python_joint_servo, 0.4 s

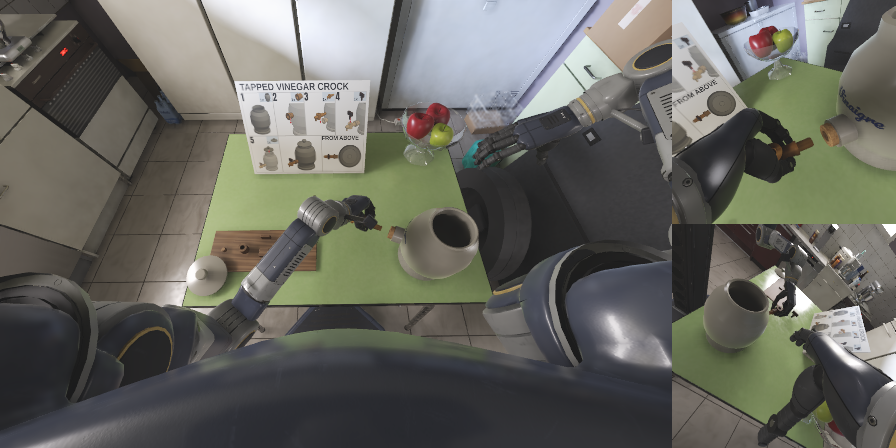R joints 71 86 -83 55 119 -102 -102, 441 -450 261, 0 0 -100, -1 100 0, 96, tips 15 -29 113, 21 123 113, 4 124 114, -12 124 111, -29 119 90. L joints -5 10 -38 97 13 -61 24, 390 -117 88, -14 -36 -92, -90 44 -3, 17, tips 15 -30 124, 24 -62 125, 6 -62 126, -11 -43 56, -22 -42 51. Torso joints 612. Base. Camera 95 -6 692, 44 -2 -90, -6 -100 0
right.servo_j([1.235, 1.503, -1.452, 0.964, 2.083, -1.786, -1.772])
right.gripper.move(0.096)
right.move_thumb(0.015, -0.029, 0.113)
right.move_index(0.021, 0.123, 0.113)
right.move_middle(0.004, 0.124, 0.114)
right.move_ring(-0.012, 0.124, 0.111)
right.move_little(-0.029, 0.119, 0.090)
left.servo_j([-0.082, 0.172, -0.660, 1.695, 0.225, -1.065, 0.415])
left.gripper.move(0.017)
left.move_thumb(0.015, -0.030, 0.124)
left.move_index(0.024, -0.062, 0.125)
left.move_middle(0.006, -0.062, 0.126)
left.move_ring(-0.011, -0.043, 0.056)
left.move_little(-0.022, -0.042, 0.051)
torso.move(0.612)
base.move(0.000, 0.000, 0.000)

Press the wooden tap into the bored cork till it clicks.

right.servo_j([1.236, 1.503, -1.452, 0.966, 2.084, -1.785, -1.771])
right.move_little(-0.029, 0.120, 0.089)
left.servo_j([-0.123, 0.203, -0.678, 1.667, 0.221, -1.055, 0.456])
left.gripper.move(0.002)
left.move_thumb(0.016, -0.043, 0.121)
left.move_index(0.023, -0.056, 0.124)
left.move_middle(0.006, -0.055, 0.123)
